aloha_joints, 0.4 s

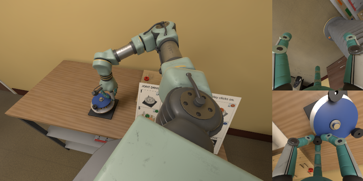R joints 96 65 -114 115 -121 85 -122, 414 -356 101, 0 0 -100, 84 -54 0, 20, tips 0 -18 147, 16 9 147, -15 9 147. L joints 110 60 -73 123 -120 147 -79, 346 292 384, 0 0 -100, 0 -100 0, 142, tips 0 82 147, 71 -41 147, -71 -41 147. Torso joints 448. Base. Head -58 48. Camera 67 -68 632, 35 -57 -74, -85 -53 0
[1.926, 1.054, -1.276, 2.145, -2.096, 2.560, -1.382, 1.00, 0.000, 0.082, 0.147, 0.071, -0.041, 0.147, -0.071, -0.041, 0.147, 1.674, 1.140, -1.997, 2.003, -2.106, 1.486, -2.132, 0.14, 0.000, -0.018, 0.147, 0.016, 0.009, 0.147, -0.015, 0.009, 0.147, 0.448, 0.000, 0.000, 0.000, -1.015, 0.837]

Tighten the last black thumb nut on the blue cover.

[1.924, 1.055, -1.275, 2.147, -2.096, 2.558, -1.380, 1.00, 0.000, 0.082, 0.147, 0.071, -0.041, 0.147, -0.071, -0.041, 0.147, 1.593, 1.149, -1.891, 2.003, -2.150, 1.547, -1.216, 0.04, 0.000, -0.010, 0.143, 0.003, 0.002, 0.140, -0.004, 0.001, 0.141, 0.449, 0.000, 0.000, 0.000, -1.013, 0.837]
